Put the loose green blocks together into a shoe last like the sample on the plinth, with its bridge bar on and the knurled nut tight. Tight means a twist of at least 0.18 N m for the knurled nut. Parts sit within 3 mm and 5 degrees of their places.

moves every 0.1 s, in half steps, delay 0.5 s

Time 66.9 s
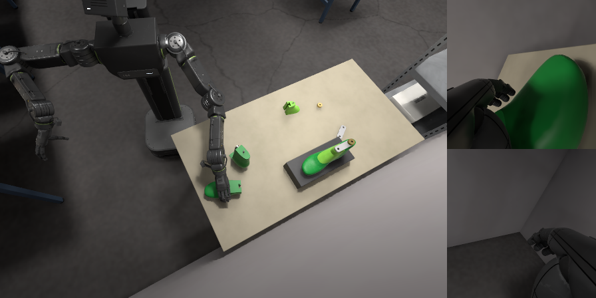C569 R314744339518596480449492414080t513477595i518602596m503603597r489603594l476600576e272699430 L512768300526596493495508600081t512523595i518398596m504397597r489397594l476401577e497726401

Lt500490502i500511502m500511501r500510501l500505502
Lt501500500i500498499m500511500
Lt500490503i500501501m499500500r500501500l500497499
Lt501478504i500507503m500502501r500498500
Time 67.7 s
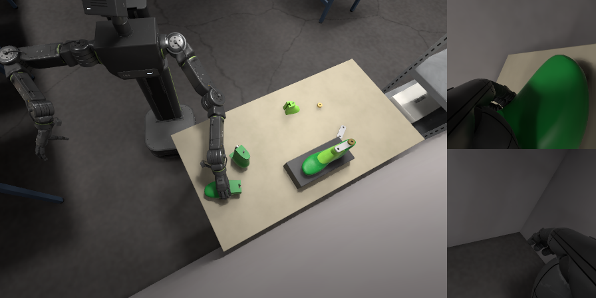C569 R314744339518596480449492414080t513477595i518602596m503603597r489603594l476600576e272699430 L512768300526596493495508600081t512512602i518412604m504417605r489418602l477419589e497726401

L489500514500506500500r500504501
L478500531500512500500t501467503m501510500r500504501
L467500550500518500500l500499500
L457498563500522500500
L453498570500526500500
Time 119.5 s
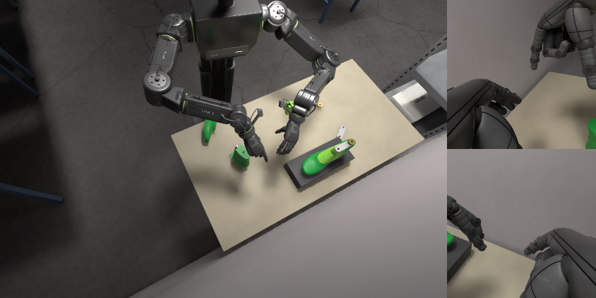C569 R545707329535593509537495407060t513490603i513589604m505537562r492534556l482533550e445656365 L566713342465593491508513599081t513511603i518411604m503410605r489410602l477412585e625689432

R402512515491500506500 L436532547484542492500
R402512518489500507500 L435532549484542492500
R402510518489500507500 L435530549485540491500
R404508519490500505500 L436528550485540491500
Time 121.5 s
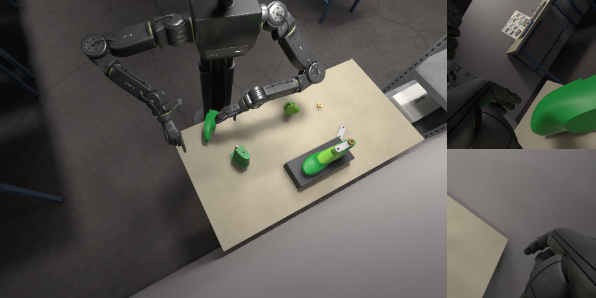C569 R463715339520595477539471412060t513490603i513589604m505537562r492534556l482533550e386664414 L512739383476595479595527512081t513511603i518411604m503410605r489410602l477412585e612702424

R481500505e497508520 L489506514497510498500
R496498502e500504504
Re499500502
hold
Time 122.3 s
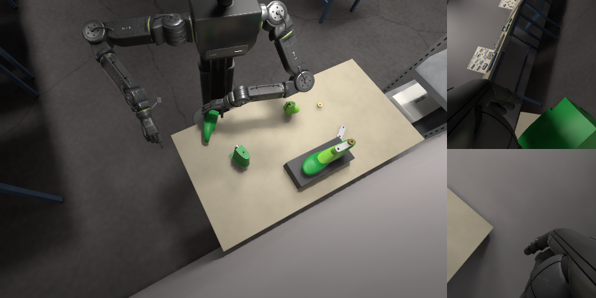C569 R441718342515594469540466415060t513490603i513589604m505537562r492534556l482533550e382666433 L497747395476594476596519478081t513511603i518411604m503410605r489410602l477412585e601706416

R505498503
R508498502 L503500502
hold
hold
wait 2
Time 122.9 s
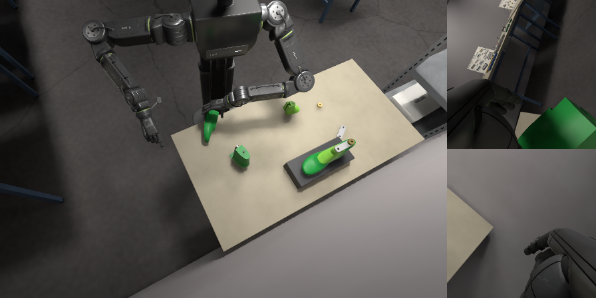C569 R441718342515594469540466415060t513490603i513589604m505537562r492534556l482533550e382666434 L497747395476594476596519478081t513511603i518411604m503410605r489410602l477412585e601705416

hold
hold
hold
hold
hold
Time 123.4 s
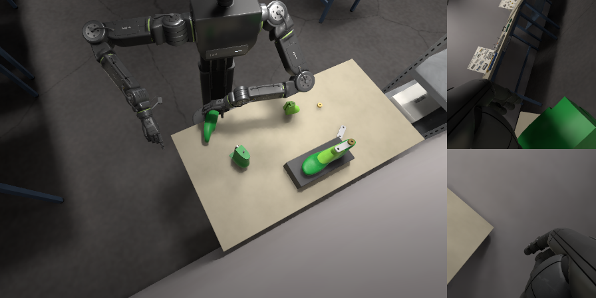C569 R442718342515594469540466415060t513490603i513589604m505537562r492534556l482533550e382666433 L497747394476594476596519478081t513511603i518411604m503410605r489410602l477412585e601705416

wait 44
L499514497499500502500
L497532489
L493548484497498501500
L492554483
L491552485
L490546489
L491536492
L494526494
L497514498
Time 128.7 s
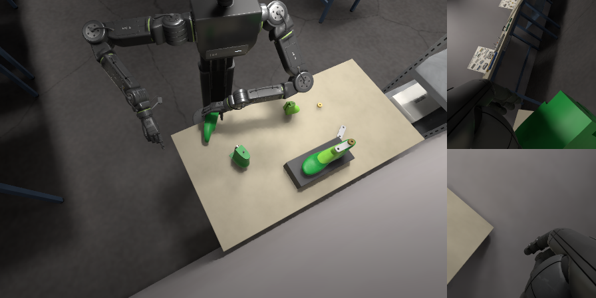C569 R442718342515594469540466415060t513490603i513589604m505537562r492534556l482533550e382666433 L496751393475594475596519478081t513511603i518411604m503410605r489410602l477412585e600707416

hold
hold
Lt500493501i500503501m500503500r500503500l500502501
Lt500487501i500508501m500509500r500508500l500506503
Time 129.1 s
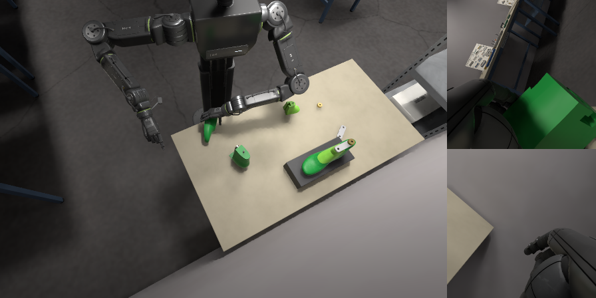C569 R442718342515594469540466415060t513490603i513589604m505537562r492534556l482533550e382666433 L494761390476594475596519478081t513511603i518411604m503410605r489410602l477412585e596710416

L502500501t500485501i500511501m500512500r500512500l500508504
Lt500487500i500512500m500512500r500512500
Lt500494500i500511500m500512500r500512500l500505503
Lt500489500i500502501m501500500r500502500l500504502
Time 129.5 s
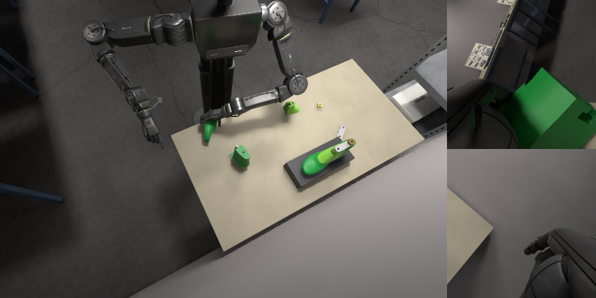C569 R442718342515594469540466415060t513490603i513589604m505537562r492534556l482533550e382666433 L494762389476594474596519478081t513511603i518411604m503410605r489410602l477412586e596710416

Lt501477498i500505501m500499500
Lt502466495i500509501m500501500l500501501
Lt501467495i500512500m500504499r500503500
Lt501466493i500515499m500508499l501502501
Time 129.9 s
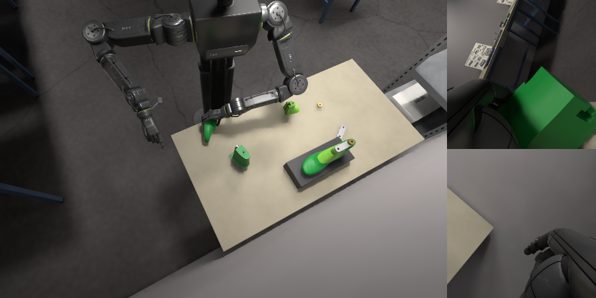C569 R442718342515594469540466415060t513490603i513589604m505537562r492534556l482533550e382666433 L494762389476594474596519478061t513497604i518423605m503424605r489424602l477420590e596710416

Lm500507499r500504500
Lt500466493
Lr501504500
hold
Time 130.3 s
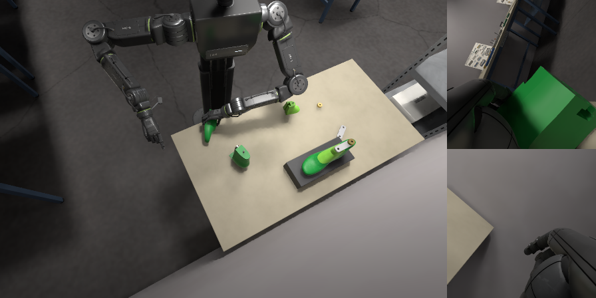C569 R442718342515594469540466415060t513490603i513589604m505537562r492534556l482533550e382666433 L494762389476594474596519478058t514495605i518424606m503425605r489424602l476421590e596710416

Lt500469495i500512500m500505500
Lt499471495i500511500r500503500l501501500
Lt499473496i500510500m500504500
Lt499474496
Li500510500r500503500l500505502
hold
Lt499473496
Lt500467494i500514500m500506500l501501500
Lt500466493r500504500
hold
Ll500503501
hold
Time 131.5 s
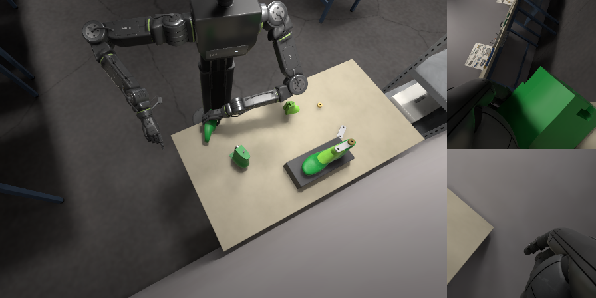C569 R442718342515594469540466415060t513490603i513589604m505537562r492534556l482533550e382666433 L494762389476594474596519478057t513495605i518425605m503425605r489426602l477422591e596710416

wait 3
Lt498466493m501506499r501503500l501502501
Lt498468494i500513500m501505499
Lt498470495i500511500
Lt498472495m500504499r500503500l501501500
Lt498473496i500510500m500504500
Lt498469495i500512500m500505500
Lt499467494i500513500m500506500l500502501
Lt499466493
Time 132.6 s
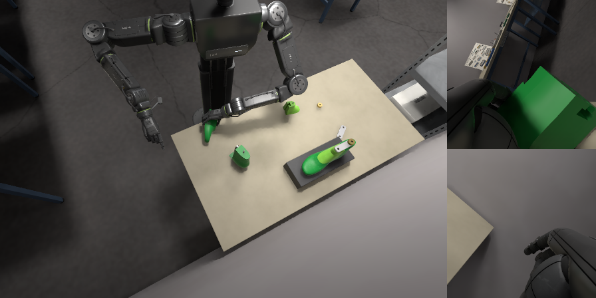C569 R442718342515594469540466415060t513490603i513589604m505537562r492534556l482533550e382666433 L494762389476594474596519478057t513495605i518426605m504426605r489426602l477421590e596710416

hold
Ll501501500
Li500514500
Lt498469494i500512500
Lt498470495m500505500l500502501
Lt498471495i500511500
Lt498472496i500510500m501504500
Lt498473496l501500500
hold
Lt498470495i500512500m500505499
Lt499467494i500513500m500506499l500501500
Lt499467493i500514500
hold
Ll500502501
hold
Lt500469495i500512500
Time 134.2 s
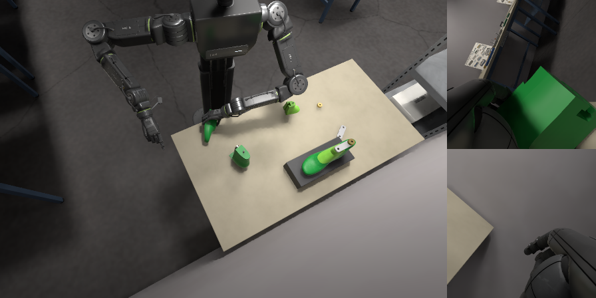C569 R442718342515594469540466415060t513490603i513589604m505537562r492534556l482533550e382666433 L494762389476594474596519479057t512495605i518425605m504425605r489426602l477420590e596710416

Lt499470495m500505500r501503500l500501500
Lt499472496i500511500
Lt499473496i500510500m500504500
Lt499474496l500502501
Lt500470495i500511500m500505499
L503500499499504497500t500466493i500513499m500506499
L506500490498512492500l500501500
L510500480498520485500i500514500
L514498473495526478500r500504500
L516496470492530474500
L517496468491532473500
L517494473489534472500l500502501
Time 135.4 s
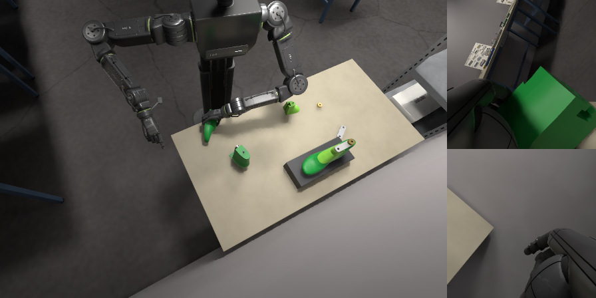C569 R442718342515594469540466415060t513490603i513589604m505537562r492534556l482533550e382666433 L494762389476594474596518477057t512494604i518425605m504425605r490426602l477420590e595709415

L516496477486534473500e468458457
L514496481486534473500
L513496482483534473500
L511496486482534475500
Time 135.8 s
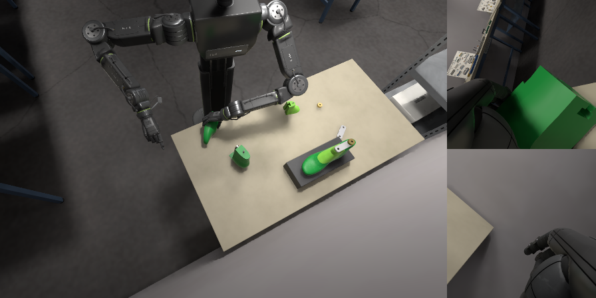C569 R441718342515594469540466415060t513490603i513589604m505537562r492534556l482533550e382666433 L496762385484595474592505462057t513494604i518424605m504425605r490426602l477420590e591702407

L511498486481534477500
L512498488480534479500t500469494i499517500m500508500l500501500
L510500492479534480500
L510500492478534479500
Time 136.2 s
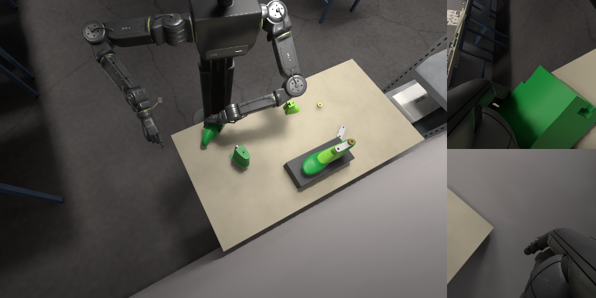C569 R442718342515594469540466415060t513490603i513589604m505537562r492534556l482533550e382667433 L499761380492595470583490446057t513493604i518424605m504424605r490425602l477421590e588697402

L509500494477534481500
L510500495475534483500
L509504496474534484500
L509504496473534486500
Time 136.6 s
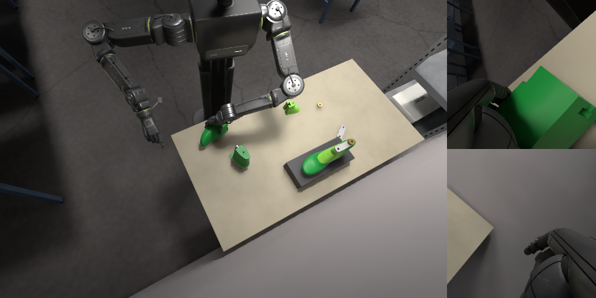C569 R442718342515594469540466415060t513490603i513589604m505537562r492534556l482533550e382667433 L501761378498592461568473432057t513493604i518424605m504424605r490425602l477421590e583692397

L509506496472534488500
L508506498473534490500
L508506498473534490500
L508506498472534492500
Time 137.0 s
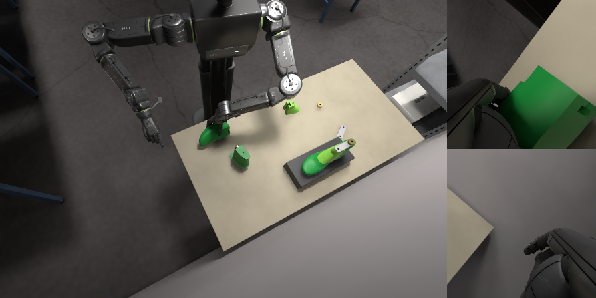C569 R441718342515594469540466415060t513490603i513589604m505537562r492534556l482533550e382667433 L502761376497585448546455424057t513493604i517424605m503424605r490426602l477422591e579688395

L508506498475530494500
L507506500480524495500
L506506499488514497500
L503504499
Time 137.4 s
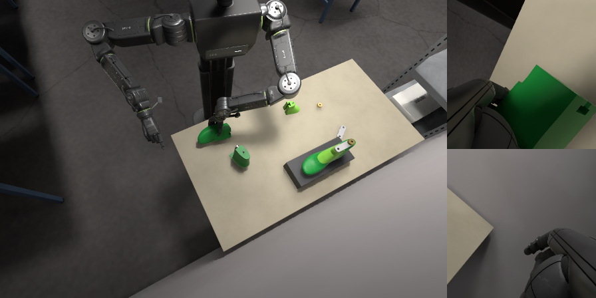C569 R441718342515594469540466415060t513490603i513589604m505537562r492534556l482533550e382667433 L503761375492577437529442424057t513493604i516423605m503424605r490426602l477423591e579686394

hold
hold
hold
hold
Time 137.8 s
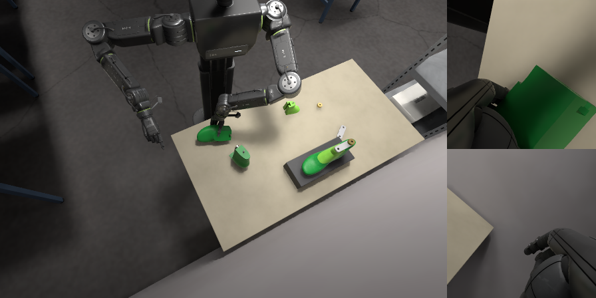C569 R442718342515594469540466415060t513490603i513589604m505537562r492534556l482533550e382667433 L504761374482568429513430430057t513494604i516424606m503425605r490426602l477423591e579684393

Li502517499r500504500
hold
hold
hold
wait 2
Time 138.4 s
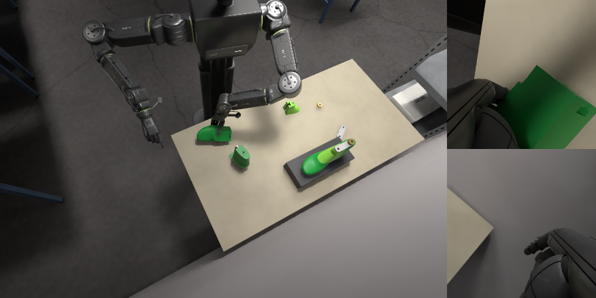C569 R442718342515594469540466415060t513490603i513589604m505537562r492534556l482533550e382667433 L504761374480566428510428431057t513494604i516424606m503425605r490426602l477423591e579684393

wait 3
Ll499499500
hold
hold
Ll500499499
hold
Lr499504500l501505502
Lt502468494l500507502
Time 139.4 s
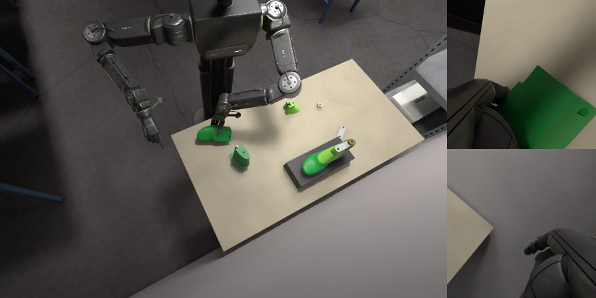C569 R442718342515594469540466415060t513490603i513589604m505537562r492534556l482533550e382667433 L504761374480566428510428431057t512494604i518424605m503425605r490426602l477422591e579684393

hold
Ll500502501
hold
hold
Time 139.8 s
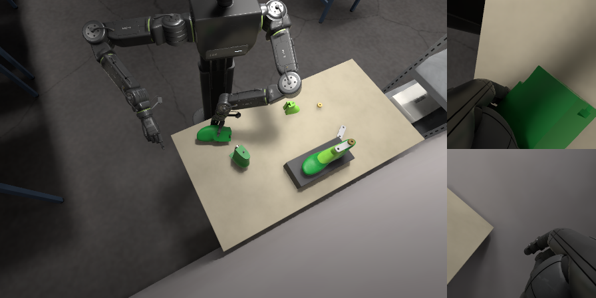C569 R442718342515594469540466415060t513490603i513589604m505537562r492534556l482533550e382667433 L504761374480566428510428431057t512494604i518424605m504424606r489426602l477421590e579684393

Lr501504500l501501500
hold
hold
hold
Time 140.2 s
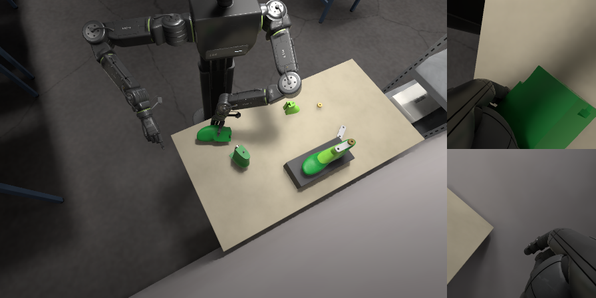C569 R442718342515594469540466415060t513490603i513589604m505537562r492534556l482533550e382667433 L504761374480566428510428431057t512494604i518424605m504425606r488426602l476424591e579684393

hold
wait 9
Li499516500l501500500
hold
hold
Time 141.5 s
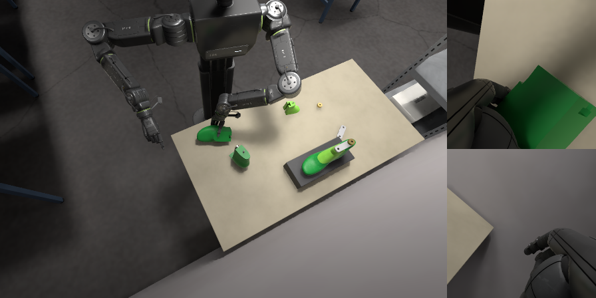C569 R442718342515594469540466415060t513490603i513589604m505537562r492534556l482533550e382667433 L504761374480566428510428431057t513494605i518424605m504425606r489427602l477424591e579684393

hold
L502494501491502499500
L503484502483508497500
L503470502474514496500
L503458507470518496500t500469494m500509499l500499500
L504452505468520495500e513492501
L507448504468522495500e520490503
L509448501469524497500
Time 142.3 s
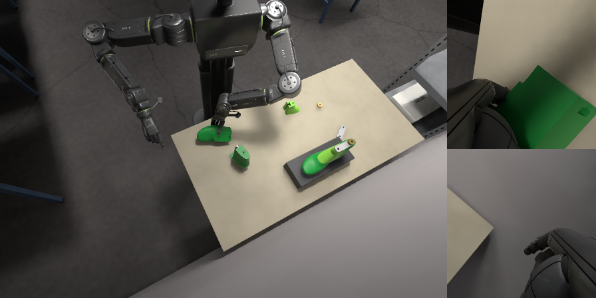C569 R442718342515594469540466415060t513490603i513589604m505537562r492534556l482533550e382667433 L504761374480565426509426433057t513493605i517424606m504424606r489426602l477423591e579684393

L511450497469528500500
L512452496471528501500e535484508
L515454495473528502500t499469494i500519500r501504500e544496516
L518456494473528502500e550498519
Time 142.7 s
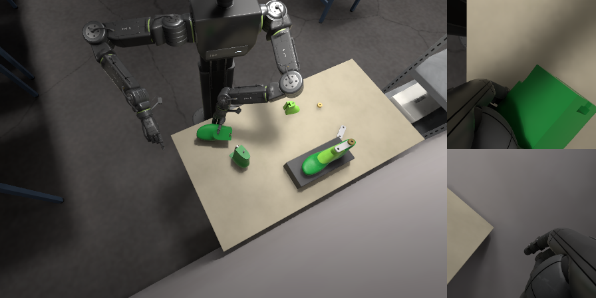C569 R442718342515594469540466415060t513490603i513589604m505537562r492534556l482533550e382667433 L504754373473552419500416446057t514493605i517423605m504424606r489426602l477422591e580681393

L520460494472530504500e550488519
L521464492474530505500
L520466491474532508500
L521468489476532509500
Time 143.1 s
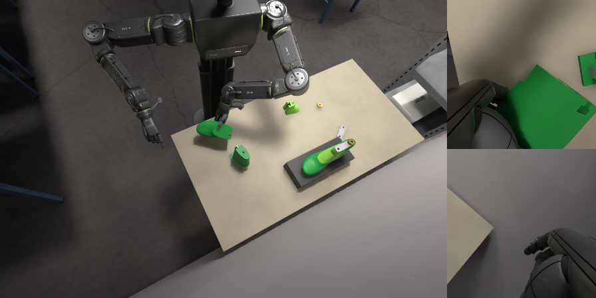C569 R442718342515594469540466415060t513490603i513589604m505537562r492534556l482533550e382667433 L506744372458535416491407465057t513493605i518423606m504424606r489426602l477422591e587678394

L523472486476532509500
L526478485476530509500
L526484485478532510500
L527488483478532512500
